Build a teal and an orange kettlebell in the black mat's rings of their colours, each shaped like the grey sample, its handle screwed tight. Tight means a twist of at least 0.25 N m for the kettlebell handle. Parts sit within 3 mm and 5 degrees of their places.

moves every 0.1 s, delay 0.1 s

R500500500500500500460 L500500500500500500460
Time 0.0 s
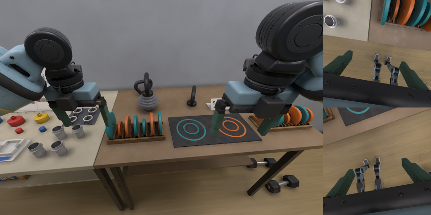C538 R544562304499600500600501502110e609542282 L440572321500600500600500503110e384550279 E499537

R503503504501498500460e504499497 L505502501501500500460
R507507509502494500460e507496493 L512506502502501500460e502494502
R515515519503489500460e516495488 L525512505503503500460e507487505
R524523531504484501467e520495483 L538517508505504500466e515483510
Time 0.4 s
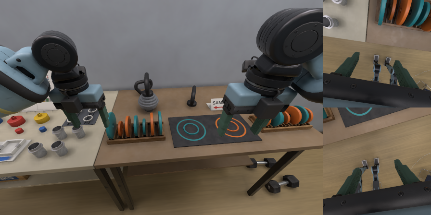C538 R547566308499600503599501511064e613541280 L445575322500600503600500501065e386547281 E499537

R530527538505482501500e520500483 L547520509506504500500e524489515
R531527540505482501500e515509487 L550521509506503500500e531498518
R530527540506482501500e510514491 L549521509506503499500
R528527540506481502500e510516491 L547520509506504499500
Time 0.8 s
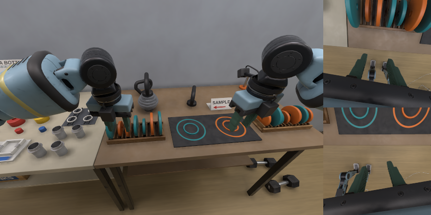C538 R560577325496599509593500538046e620544274 L466584326500599512600500496046e398545288 E499537

R525525534505483502500e507513493 L538517507505504499500
R520520526504485502500 L524511504504503499500
R512512517503490502500 L511504502
R504506507502496501500
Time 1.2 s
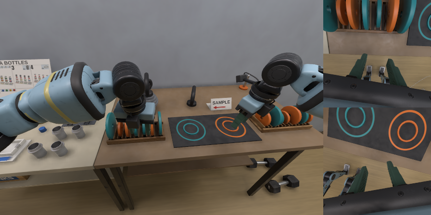C538 R569586337490599513582501557046e622548272 L478589328501599517600500491046e407548291 E499537

R500500502501499500500
R500500500 L500500500
hold
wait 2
B501499500
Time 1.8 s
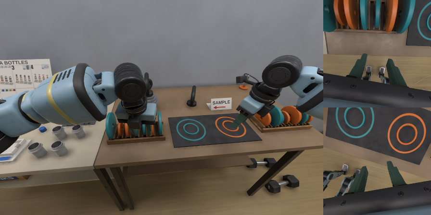C538 R569586338490598514582500558046e622549271 L478589328502599517600500492046e407548291 E499537

B503497499
B506494499
B509491498
B512488498
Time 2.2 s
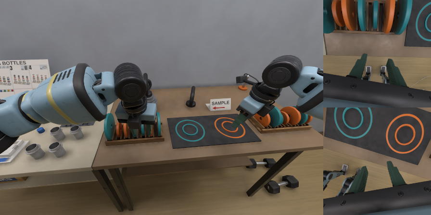C538 R569586338490598514582500558046e622549272 L478589328502598517600500492046e407548291 E499537

B515485497
B518483496
B521480496
B524478495
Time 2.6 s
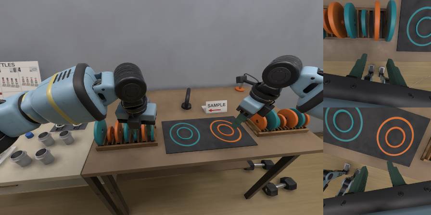C538 R569586338490598514582500558046e622549272 L478589328502598517600500492046e407548291 E499537

B526475495
B528473494
B530471494
B532469494
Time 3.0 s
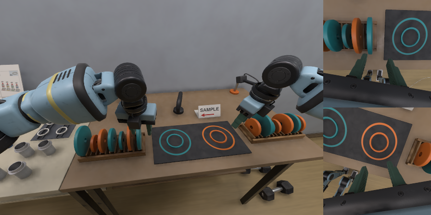C538 R569586338490598514582500558046e622549272 L478589328502599517600500492046e407548291 E499537

B533467493
B535465493
B537464492
B538463492
